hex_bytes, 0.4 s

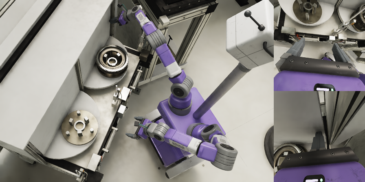R -18 1326 1189, -74 65 19, 27 4 96, 0. L 133 1303 426, -55 77 34, 44 -8 89, 94. Camera 2221, 11 89 44, 99 -12 0

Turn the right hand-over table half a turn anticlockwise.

83980284B7768408C4FF0800800800800800800000
